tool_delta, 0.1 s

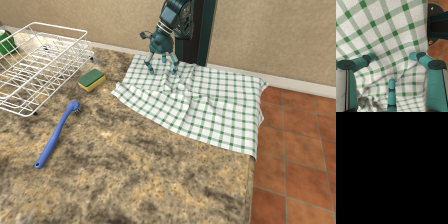R -38 479 617, 0 100 -1, 89 1 45, 87, tips 0 -51 153, 46 27 153, -44 25 152. Camera 498, -3 79 61, 100 4 0

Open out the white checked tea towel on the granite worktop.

R493489471507494494480t500512500i490494500m510494500
